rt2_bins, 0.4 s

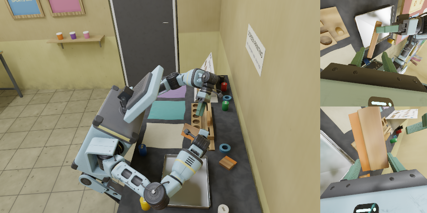R 554 -41 201, 5 82 -57, 34 53 78, 75. L 544 57 294, -27 -56 -79, -33 -71 62, 50. Base. Camera 518 -1008 1112, -15 80 -58, 99 12 -9

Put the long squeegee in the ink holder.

0 125 133 130 125 120 143 103 128 128 128 128 128 128 140 128 128 128
